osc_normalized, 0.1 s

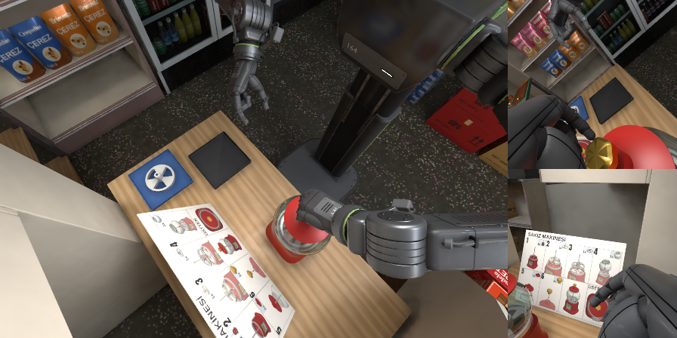R 457 -74 1195, -1 65 -76, 100 3 0, 33, tips 13 8 105, 13 71 106, 5 37 63, -9 34 56, -18 33 50. L 513 187 1168, 0 -1 -100, -8 100 -1, 29, tips 12 -11 104, 12 -68 105, 6 -36 62, -8 -34 55, -18 -33 50. Base. Camera 682 199 1667, -25 -31 -92, -77 64 -1

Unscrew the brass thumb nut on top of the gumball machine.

[0.000, 0.000, 0.000, 0.000, 0.000, 0.000, 0.16, 0.000, 0.000, 0.000, 0.000, 0.000, 0.000, 0.000, 0.000, 0.000, 0.000, 0.000, 0.000, 0.000, 0.000, 0.000, 0.000, 0.000, 0.000, 0.000, 0.000, 0.000, 0.48, 0.000, 0.000, 0.000, 0.000, 0.000, 0.000, 0.000, 0.000, 0.000, 0.000, 0.000, 0.000, 0.000, 0.000, 0.000, 0.000, 0.000, 0.000]
